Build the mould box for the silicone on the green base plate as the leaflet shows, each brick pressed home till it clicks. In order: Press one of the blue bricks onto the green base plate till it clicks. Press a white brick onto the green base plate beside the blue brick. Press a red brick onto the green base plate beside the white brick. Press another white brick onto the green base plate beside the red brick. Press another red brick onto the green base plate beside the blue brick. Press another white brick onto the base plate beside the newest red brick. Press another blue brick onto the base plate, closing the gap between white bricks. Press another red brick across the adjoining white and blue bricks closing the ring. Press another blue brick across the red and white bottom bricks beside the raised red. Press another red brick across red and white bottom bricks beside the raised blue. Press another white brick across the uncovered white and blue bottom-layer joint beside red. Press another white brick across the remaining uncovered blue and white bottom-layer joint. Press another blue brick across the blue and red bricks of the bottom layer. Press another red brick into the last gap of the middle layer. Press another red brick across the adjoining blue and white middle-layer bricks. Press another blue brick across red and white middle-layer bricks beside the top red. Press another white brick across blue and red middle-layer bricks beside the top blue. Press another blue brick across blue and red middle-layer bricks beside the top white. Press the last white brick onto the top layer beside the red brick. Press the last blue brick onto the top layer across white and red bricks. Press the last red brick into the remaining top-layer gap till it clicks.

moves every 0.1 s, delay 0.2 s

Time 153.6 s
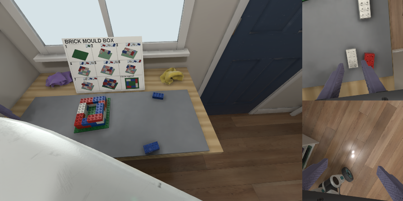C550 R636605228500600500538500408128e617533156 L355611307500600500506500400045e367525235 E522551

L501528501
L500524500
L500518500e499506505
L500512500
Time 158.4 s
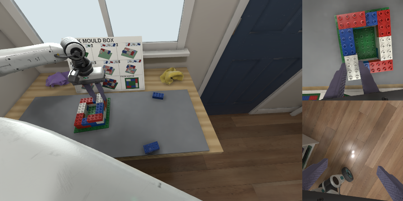C550 R636604228500600500538500408128e617533156 L436616346500600500402500483030e381540295 E522551

L498510500500500500500
L499516500
L499516500
L499514500
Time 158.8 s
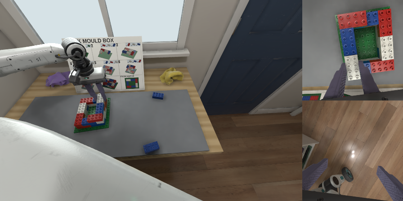C550 R636605229500600500538500408128e617533156 L436616346501600500401501483030e381540295 E522551

hold
hold
L499508500
L499503500499500500515
L499502500
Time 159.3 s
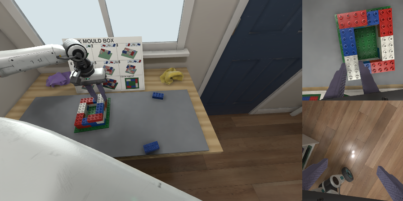C550 R635605229500600500538501408128e617533156 L436617346500600501401500483030e381540296 E522551

hold
hold
L499501500
hold
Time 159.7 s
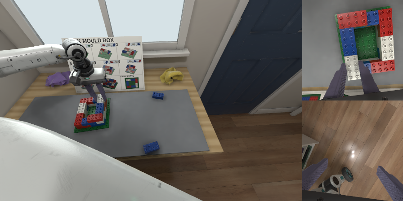C550 R636604228500600500538500408128e617533156 L436617346500600500401500483034e381540295 E522551

L500498500
L500489500
L503479501500499500500
L519477505500493500500
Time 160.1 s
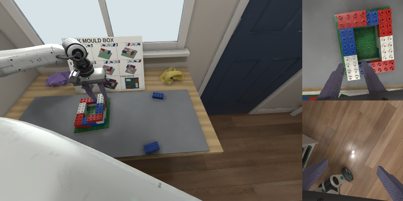C550 R636604228500600500538500408128e617533156 L436617346500600500401500483045e381540295 E522551

L537482508500487500500
L549491511500480501500e532504534
L555497513500475500500e537504535
L557499513500472500500
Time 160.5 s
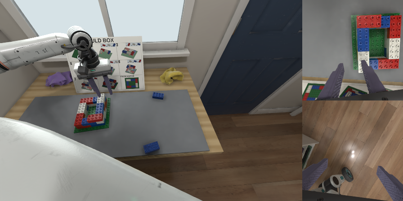C550 R636604228500600500538500408128e617533155 L447608348500600500405500469045e386540300 E522551

L558500512500471500500
L559501512501470500500
L560502511501469500500
L559501511501470499500
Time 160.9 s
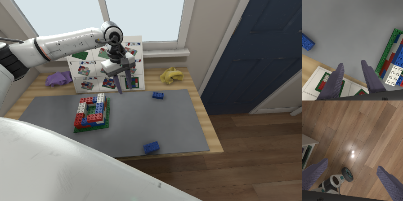C550 R636604228500600500538500408128e617533155 L472607354499600499426499433045e405542315 E522551

L558500510501472499500
L554501510501476499500
L547503510501480500500
L535506509501486500500
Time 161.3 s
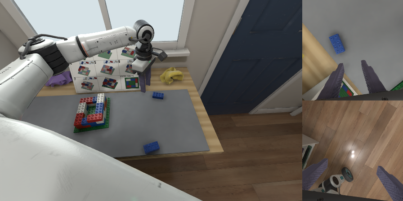C550 R636604228500600500538500408128e617533155 L498607358499600499462499408045e428544324 E522551

L524507506501491499500
L512505504
L503502502
hold
